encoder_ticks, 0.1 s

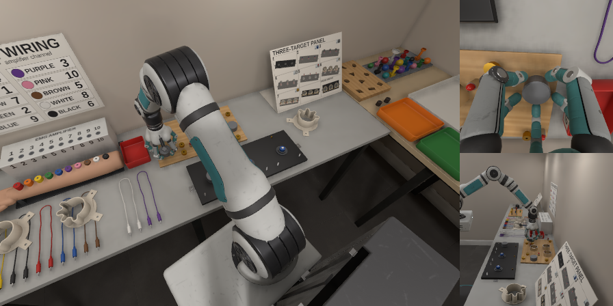R joints -1 47 91 0 43 -23, 647 11 33, -1 0 -100, 91 41 -1, 59, tips 0 -37 146, 36 -12 146, 22 30 146, -22 30 146, -36 -11 146. Torso joints 679. Base. Head -37 54. Camera 2 143 816, 47 -36 -81, -60 -80 0
2037,2582,3079,2049,2534,1783,59,0,-37,146,36,-12,146,22,30,146,-22,30,146,-36,-11,146,679,0,0,2048,1629,2657

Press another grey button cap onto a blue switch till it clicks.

2037,2583,3078,2049,2533,1783,56,0,-35,146,34,-11,146,20,28,146,-20,28,146,-33,-11,146,679,0,0,2048,1630,2656
